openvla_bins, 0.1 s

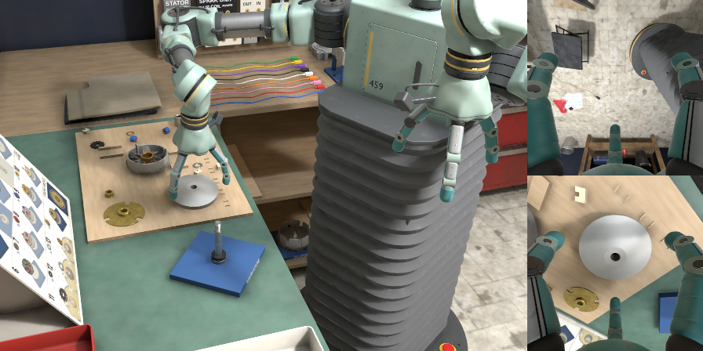R -162 3 1380, -8 78 62, 47 58 -66, 134, tips 0 -75 147, 64 37 147, -65 38 147. L 277 -19 903, -2 84 54, -73 -38 57, 142, tips 0 82 147, 71 -41 147, -71 -41 147. Base. Camera 1601, 2 -84 -54

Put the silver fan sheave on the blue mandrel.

128 128 128 128 129 128 240 128 128 128 128 128 128 128 128 128 128 128 128 128 128 128 255 128 128 128 128 128 128 128 128 128 128 128 128
